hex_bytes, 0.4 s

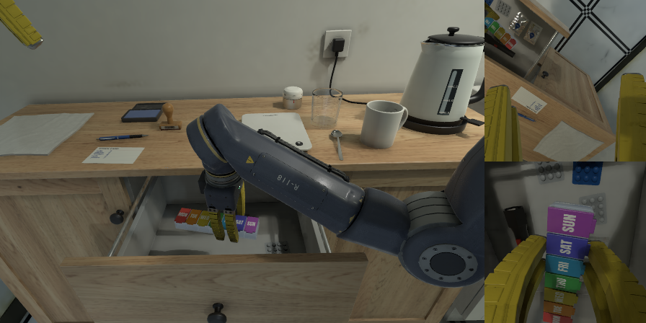R -39 438 428, 2 99 15, -21 15 -97, 41. L -308 53 308, 0 100 0, -73 0 -69, 110. Camera 1163, -2 54 84, 100 4 0

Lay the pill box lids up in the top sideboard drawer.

81B80685080A80B800AEC800800800800800800002
